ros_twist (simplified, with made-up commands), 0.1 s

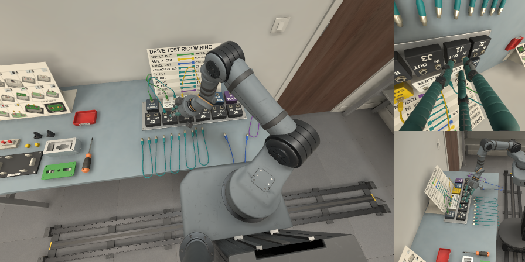R 556 206 102, 38 49 -78, -70 71 11, 30. Base. Head -8 62. Camera 3 159 904, 46 -7 -88, -14 -99 0

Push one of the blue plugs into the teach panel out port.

twist: {linear: {x: -0.109, y: -0.148, z: 0.007}, angular: {x: -0.65, y: -0.60, z: 0.88}}
gripper: {position: 0.030}
cmd_vel: {linear: {x: 0.000, y: 0.000}, angular: {z: 0.00}}
head: {pan: 0.00, tilt: 0.00}
